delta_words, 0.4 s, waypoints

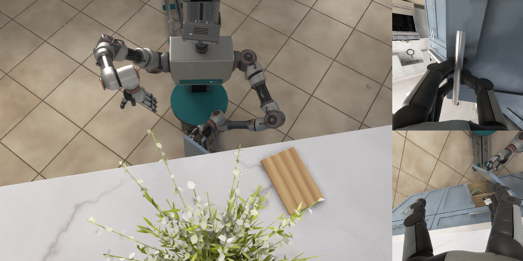R -252 1192 660, 0 100 0, 100 0 3, 126, tips 0 -75 145, 23 74 147, 0 74 147, -23 74 147. L -18 1613 648, -70 0 -71, 71 0 -70, 0, tips 0 0 141, 23 9 141, 0 -10 148, -23 9 140. Base. Camera 1790, 1 91 41, 100 -1 0

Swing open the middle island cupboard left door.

R right 0 L right 10 down 1 away 8 cw 2t500482489i500503498m500523490r500504498 B500500500
